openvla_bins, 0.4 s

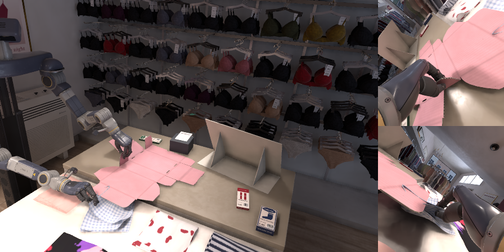R -407 330 1153, 61 78 9, 71 -50 -50, 0, tips 15 35 125, 23 49 125, 7 50 126, -10 42 56, -22 42 51. L -344 157 1418, -1 86 51, -91 -22 36, 0, tips 14 -39 124, 24 -51 126, 6 -52 125, -10 -42 56, -22 -42 51. Base. Camera 820, 7 -91 -41

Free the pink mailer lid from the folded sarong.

127 130 124 128 128 130 1 128 128 128 128 128 128 128 128 128 128 129 127 128 128 128 128 128 128 128 128 128 0 128 128 129 128 128 128 128 128 128 128 128 128 128 128 128 128 128 128
